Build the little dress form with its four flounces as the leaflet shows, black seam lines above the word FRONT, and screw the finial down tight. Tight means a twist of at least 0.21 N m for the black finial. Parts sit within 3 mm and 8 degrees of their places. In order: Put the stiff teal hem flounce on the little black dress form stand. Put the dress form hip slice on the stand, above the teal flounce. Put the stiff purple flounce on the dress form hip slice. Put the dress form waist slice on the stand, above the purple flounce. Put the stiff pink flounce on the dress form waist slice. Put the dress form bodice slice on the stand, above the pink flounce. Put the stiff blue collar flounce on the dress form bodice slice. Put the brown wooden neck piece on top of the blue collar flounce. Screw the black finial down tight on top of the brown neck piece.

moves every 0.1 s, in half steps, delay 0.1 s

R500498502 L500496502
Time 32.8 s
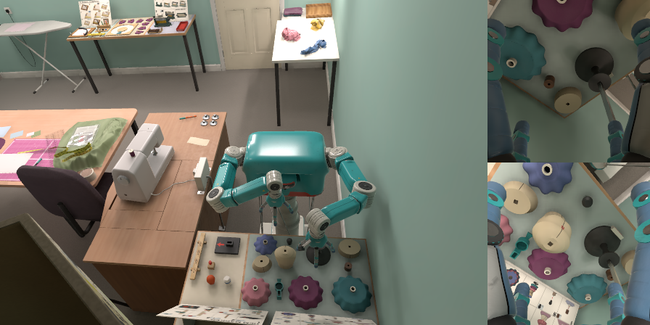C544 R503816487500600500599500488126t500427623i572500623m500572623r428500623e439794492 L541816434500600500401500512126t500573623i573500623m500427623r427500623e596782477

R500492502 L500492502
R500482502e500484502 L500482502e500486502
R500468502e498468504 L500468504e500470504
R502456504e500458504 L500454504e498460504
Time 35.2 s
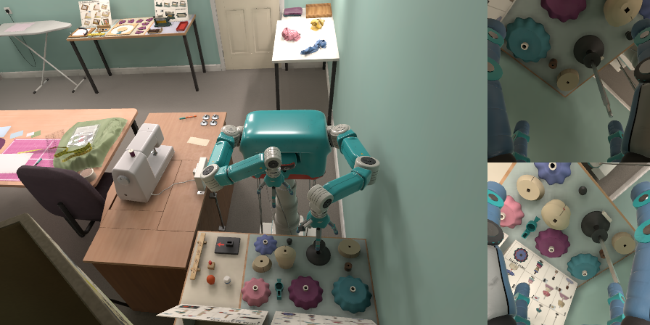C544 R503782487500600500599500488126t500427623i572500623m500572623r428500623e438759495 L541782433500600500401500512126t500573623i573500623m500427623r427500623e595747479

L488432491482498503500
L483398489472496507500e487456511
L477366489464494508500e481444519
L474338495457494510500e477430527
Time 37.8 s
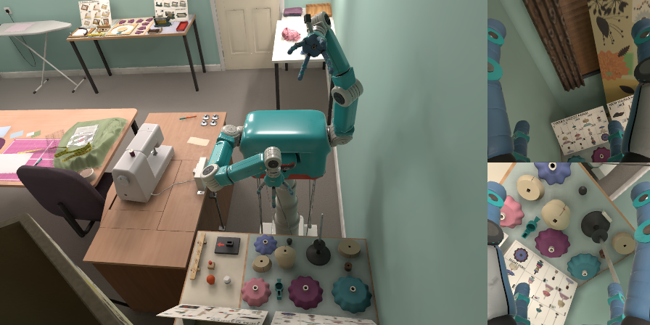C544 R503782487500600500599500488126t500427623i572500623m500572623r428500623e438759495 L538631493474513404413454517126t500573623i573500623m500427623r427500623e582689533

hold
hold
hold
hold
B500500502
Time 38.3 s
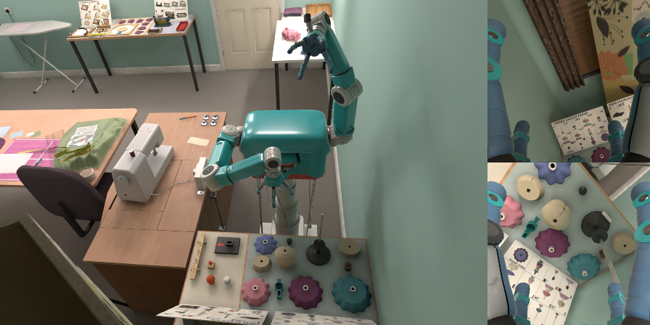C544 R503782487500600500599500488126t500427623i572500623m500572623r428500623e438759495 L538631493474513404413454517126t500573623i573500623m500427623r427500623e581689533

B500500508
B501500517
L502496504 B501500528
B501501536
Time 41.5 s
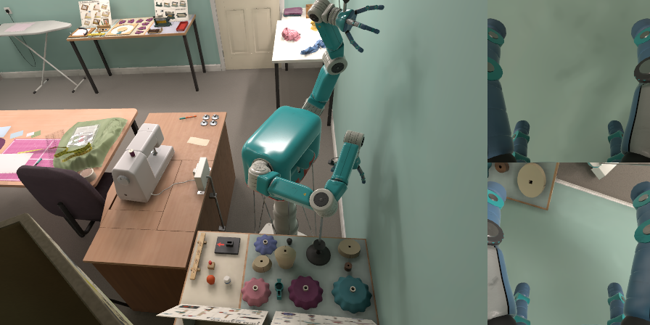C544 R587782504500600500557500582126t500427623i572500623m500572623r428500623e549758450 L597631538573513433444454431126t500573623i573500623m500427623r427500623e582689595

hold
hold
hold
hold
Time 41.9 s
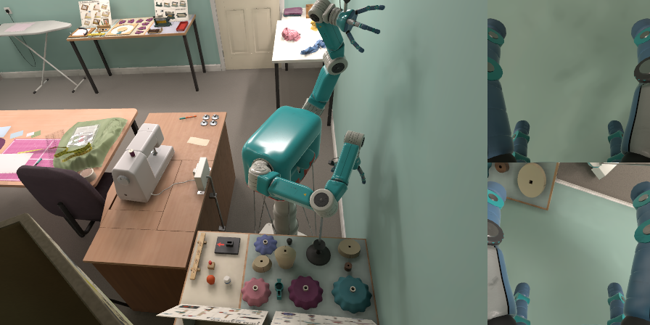C544 R587782504500600500557500582126t500427623i572500623m500572623r428500623e549759450 L597631538573513433444454431126t500573623i573500623m500427623r427500623e582689595

hold
B500500500 E494501
R498498501 E475506
E446514
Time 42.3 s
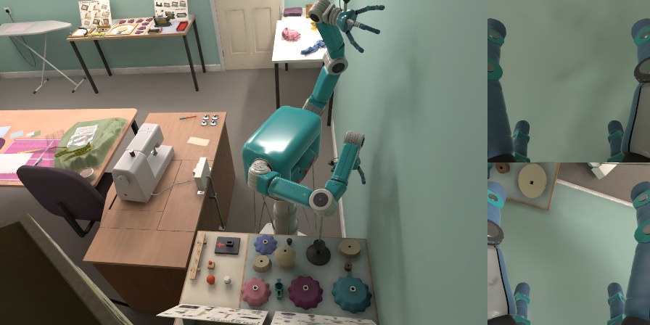C544 R586782503500600500558500581126t500427623i572500623m500572623r428500623e549759450 L597631537572513432443454432126t500573623i573500623m500427623r427500623e582689594

R502498504 L497498504 E413522
R497494506 L492496509 E383529
E362534
E351537
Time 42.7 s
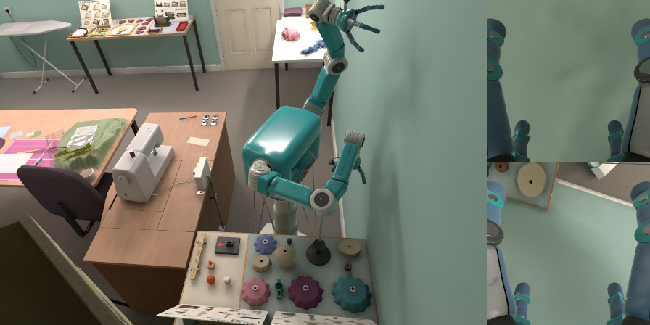C544 R587782504500600500557500582126t500427623i572500623m500572623r428500623e549759450 L597631539573513432444454431126t500573623i573500623m500427623r427500623e582689595

L502498497 E353537
R498498499 E366534
L493496502 E390528
E422519
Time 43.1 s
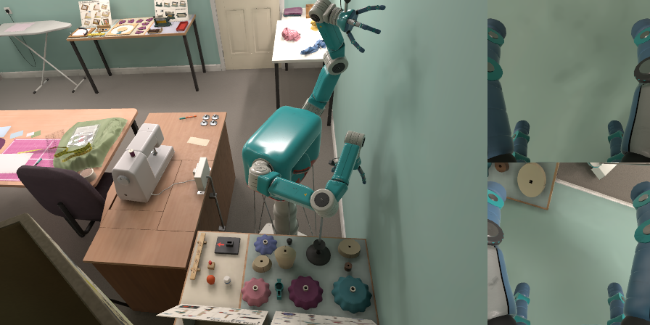C544 R587782504500600500557500582126t500427623i572500623m500572623r428500623e549759450 L597631538573514433444454431126t500573623i573500623m500427623r427500623e582689595

R498496500
hold
hold
hold
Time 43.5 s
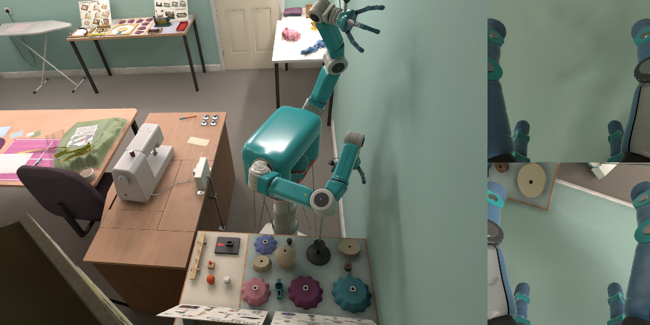C544 R587782504500600500557500582126t500427623i572500623m500572623r428500623e549759450 L597631538573513433444454431126t500573623i573500623m500427623r427500623e582689595

hold
hold
hold
R491490483498514504500e487482487
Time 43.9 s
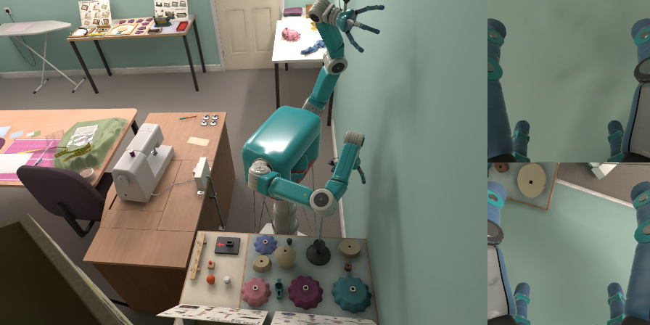C544 R587782504500600500557500582126t500427623i572500623m500572623r428500623e549759450 L597631538573513433444454431126t500573623i573500623m500427623r427500623e582689595

R483484465499528510500e474464476
R481480455499534512500e464454469
R481482455501536512500e460452469
R483484455501536512500e456448471
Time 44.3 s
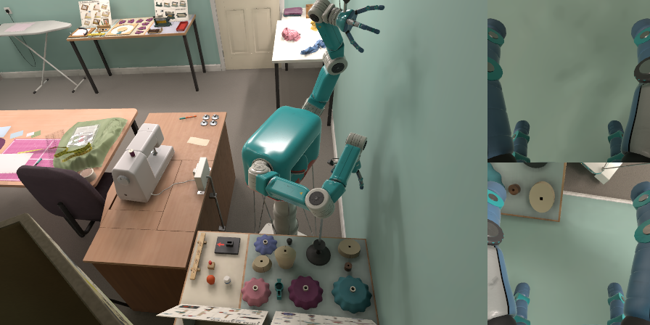C544 R583779497493600500572505569126t500427623i572500623m500572623r428500623e544753446 L597631538573513433444454431126t500573623i573500623m500427623r427500623e582689595

R483488455501536514500e454448475
R483492457503536514500e456456479
R485496457505536512500e458462481
R487500457505536512500e463472483
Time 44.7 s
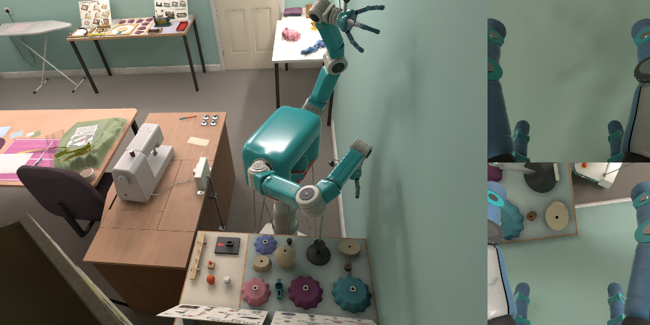C544 R580778487484599505587512548126t500427623i572500623m500572623r428500623e535742440 L597631538573513433444454431126t500573623i573500623m500427623r427500623e582689595

R489502459505536512500e469490482
R491508461505534512500e474506480
R493512460507534512500
R493516458507536512500
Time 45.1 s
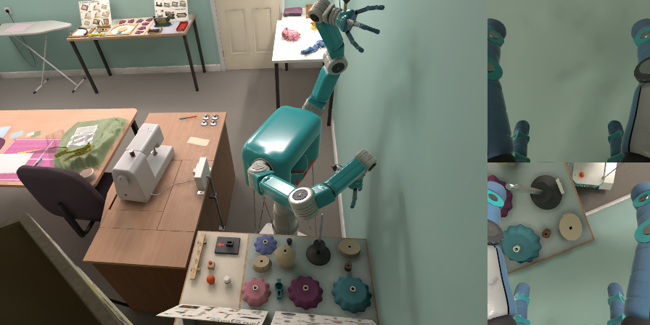C544 R578780478478597514595518524126t500427623i572500623m500572623r428500623e528739436 L597631538573513433444454431126t500573623i573500623m500427623r427500623e582689595

R495518458507536510500
R495522460509536509500
R497526462509536509500
R497532462509536507500
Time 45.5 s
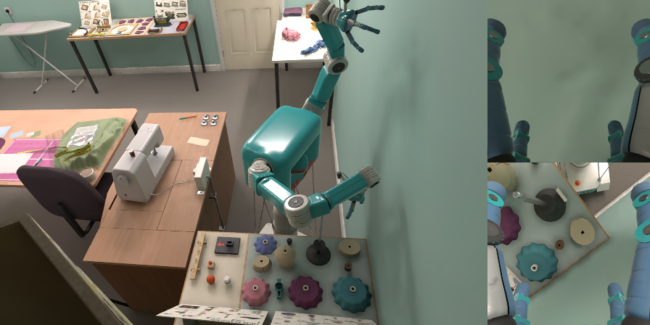C544 R577785470476593527597525499126t500427623i572500623m500572623r428500623e523743432 L597631538573513433444454431126t500573623i573500623m500427623r427500623e582688595

R499534462511536507500
R499536464511536507500
R501538464510534505500
R503540464512534505500
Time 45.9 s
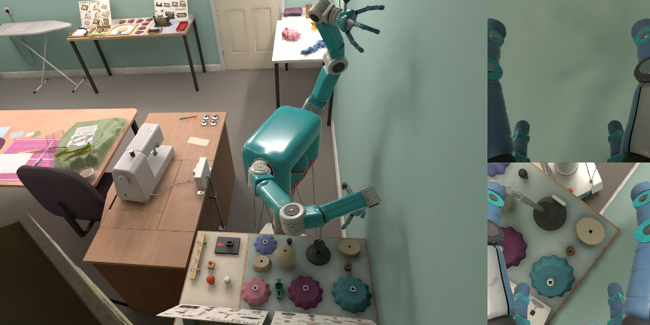C544 R577792463479590538593531478126t500427623i572500623m500572623r428500623e517749427 L597631538573513433444454431126t500573623i573500623m500427623r427500623e582688595

R503542466512536503500
R503544466512536503500
R501544464512536503500
R503546466512536501500
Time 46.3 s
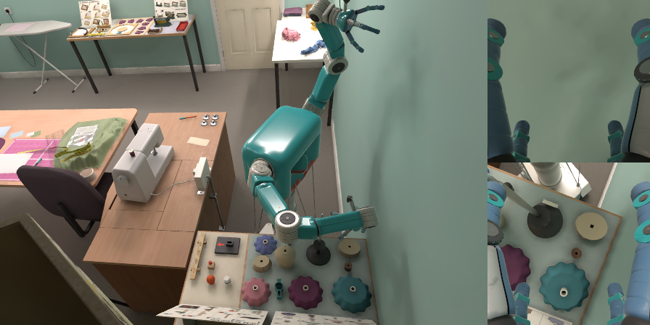C544 R578803454489585552581538456126t500427623i572500623m500572623r428500623e512756424 L597631538573513433444454431126t500573623i573500623m500427623r427500623e582688595

R503546466512536501500
R504544468512536499500
R503542466512536499500
R501542466512536499500
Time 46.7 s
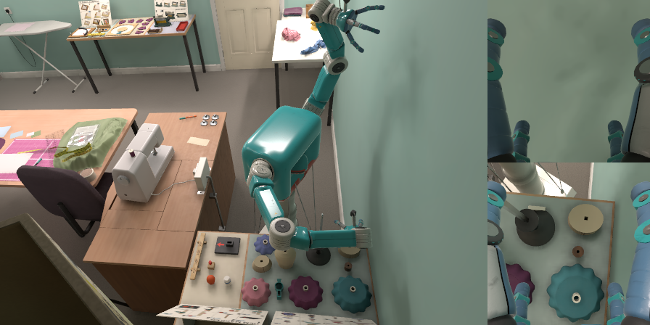C544 R579813447504579561567543439126t500427623i572500623m500572623r428500623e506763421 L597631538573513433444454431126t500573623i573500623m500427623r427500623e582688595

R502544468512536497500
R504544468512536495500
R504544468512534495500
R501544466512536495500
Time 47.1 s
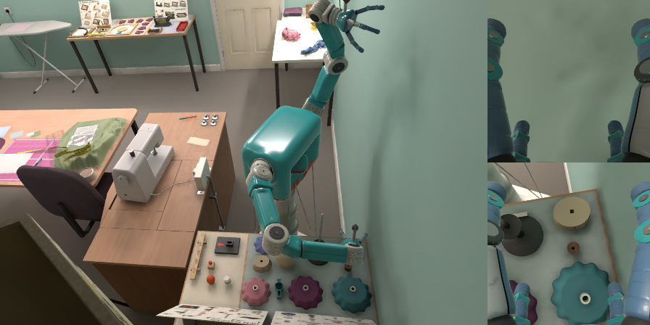C544 R581823440522573564550548428126t500427623i572500623m500572623r428500623e500770420 L597631538573513433444454431126t500573623i573500623m500427623r427500623e582688595

R503544466512536493500
R501544466512536493500e474526498
R501544466512536493500
R501544466509536491500
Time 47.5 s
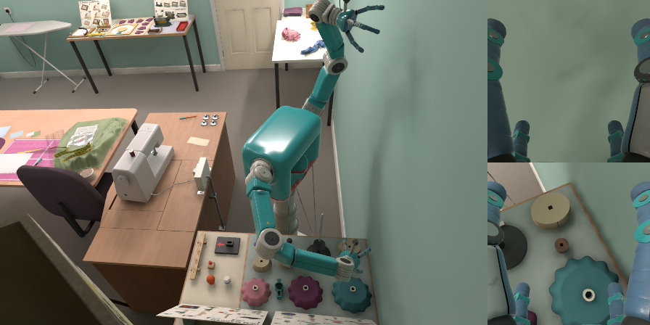C544 R582833432542566562532553421126t500427623i572500623m500572623r428500623e494776420 L597631538573513433444454431126t500573623i573500623m500427623r427500623e582689595

R501544466507536491500
R502544468509536491500e472546506
R504544468509536489500e471556510
R502548470507536489500e469564514
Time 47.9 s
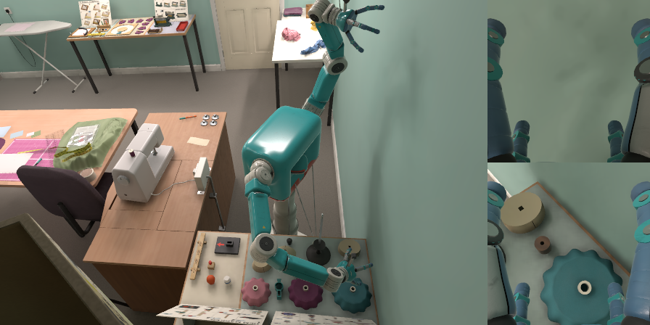C544 R583842425559560554516557419126t500427623i572500623m500572623r428500623e488784420 L597631538573513433444454431126t500573623i573500623m500427623r427500623e582689595

R502550470505536490500e469566518
R502556472505532490500e480564522
R502558476503528490500e488564525
R503546486502518494500e497550520
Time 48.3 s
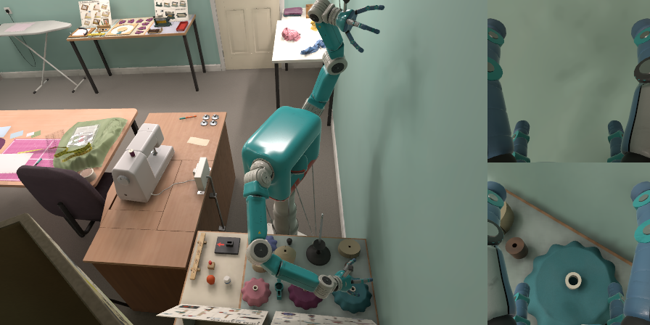C544 R584855418577552537498561420126t500427623i572500623m500572623r428500623e482798424 L597631538573513433444454431126t500573623i573500623m500427623r427500623e581689595

R500528496e503528512
Re502514506
R500500502
hold
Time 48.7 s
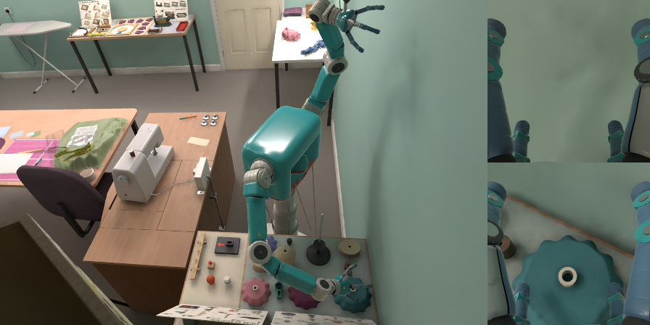C544 R584861416580550533495561421126t500427623i572500623m500572623r428500623e482805427 L597631538573513433444454431126t500573623i573500623m500427623r427500623e582689595

hold
hold
hold
R498494500
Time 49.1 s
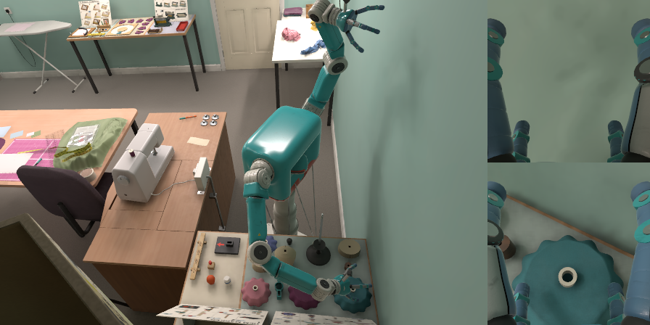C544 R585861416580550533495561421126t500427623i572500623m500572623r428500623e482805427 L597631538573513433444454431126t500573623i573500623m500427623r427500623e582689595

R498492500
R498492502
hold
hold
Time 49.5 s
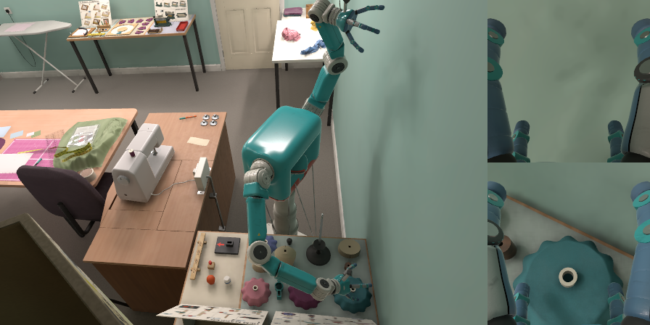C544 R584860417580550533495561421126t500427623i572500623m500572623r428500623e482805427 L597631538573513433444454431126t500573623i573500623m500427623r427500623e582689595

Rm500499499r501500499
Rm500495501r505500501
Rm500485504r515500504
Rm500485504r515500504
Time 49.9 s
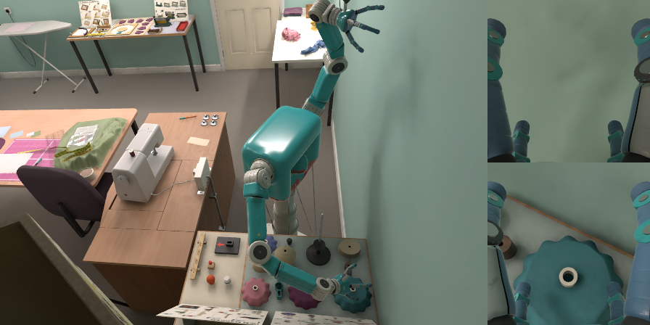C544 R584860417580550533495561421126t500427623i572500623m500570623r430500623e481805427 L597631538573513433444454431126t500573623i573500623m500427623r427500623e582689595

Rm500485503r515500503
Rm500485502r515500502
Rm500486501r514500501
Rm500489500r511500500
